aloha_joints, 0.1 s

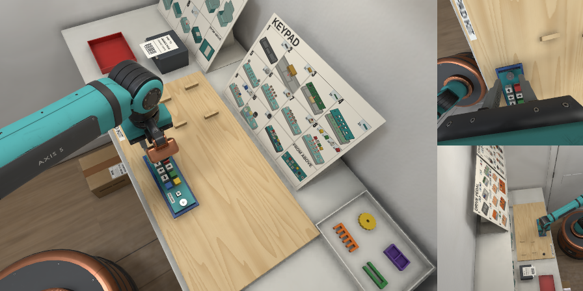R joints -19 0 101 0 78 111, 625 196 94, 0 -1 -100, 100 -4 0, 36. Camera 549 -165 721, 31 37 -87, 84 -54 7
[-0.337, 0.005, 1.765, -0.009, 1.369, 1.945, 0.33]

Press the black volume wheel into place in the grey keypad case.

[-0.442, 0.067, 1.697, -0.002, 1.373, 2.050, 0.33]
